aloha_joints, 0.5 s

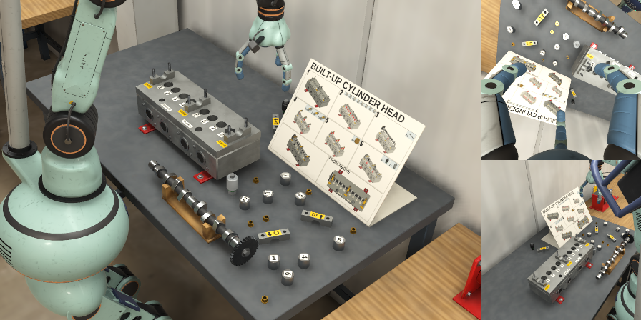R joints 32 7 82 5 84 -119, 389 -228 1213, 0 0 -100, 7 100 0, 116, tips 0 -67 147, 57 33 147, -57 33 147. Torso joints 265. Base. Camera -476 -1208 1988, 49 61 -62, 79 -62 1
[0.565, 0.118, 1.432, 0.082, 1.466, -2.070, 0.82, 0.000, -0.067, 0.147, 0.057, 0.033, 0.147, -0.057, 0.033, 0.147, 0.265, 0.000, 0.000, 0.000]

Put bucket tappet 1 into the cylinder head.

[0.691, 0.146, 1.614, 0.098, 1.270, -1.945, 0.57, 0.000, -0.054, 0.147, 0.038, 0.022, 0.147, -0.038, 0.022, 0.147, 0.265, 0.000, 0.000, 0.000]
